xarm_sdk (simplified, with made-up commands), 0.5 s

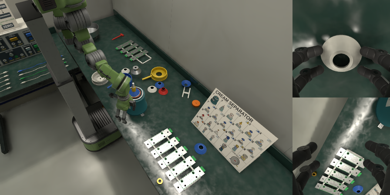R 81 -642 1052, 0 0 -100, 86 51 0, 79, tips 19 -47 147, 18 48 147, -18 48 147, -18 -48 147. L 198 473 796, 0 -1 -100, 34 94 0, 57, tips 19 36 137, 18 -36 137, -18 -37 136, -18 36 137. Base. Camera -152 -1212 1919, 35 54 -77, 83 -56 -2
right.set_servo_cartesian([81.4, -642.0, 1052.2, -179.9, -0.1, 120.7])
right.set_gripper_position(534)
right.move_thumb(18.6, -47.4, 146.5)
right.move_index(18.4, 47.8, 146.7)
right.move_middle(-18.4, 48.0, 146.5)
right.move_ring(-18.4, -48.0, 146.6)
left.set_servo_cartesian([197.9, 473.2, 795.7, -179.7, 0.1, 160.1])
left.set_gripper_position(382)
left.move_thumb(18.6, 36.2, 137.0)
left.move_index(18.4, -36.4, 136.8)
left.move_middle(-18.4, -37.0, 136.5)
left.move_ring(-18.4, 36.3, 136.9)
base.move(0.0, 0.0, 0.0)

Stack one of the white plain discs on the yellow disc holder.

right.set_servo_cartesian([81.4, -642.1, 1052.2, -179.8, -0.1, 120.7])
right.set_gripper_position(530)
right.move_thumb(18.6, -47.2, 146.5)
right.move_index(18.4, 47.7, 146.8)
right.move_middle(-18.4, 47.7, 146.5)
right.move_ring(-18.4, -47.7, 146.6)
left.set_servo_cartesian([196.2, 473.6, 783.6, -179.8, 0.1, 160.0])
left.move_thumb(18.6, 36.4, 137.0)
left.move_index(18.4, -36.5, 136.7)
left.move_middle(-18.4, -37.1, 136.4)
left.move_ring(-18.4, 36.5, 136.8)
base.move(-0.1, 0.0, 0.0)
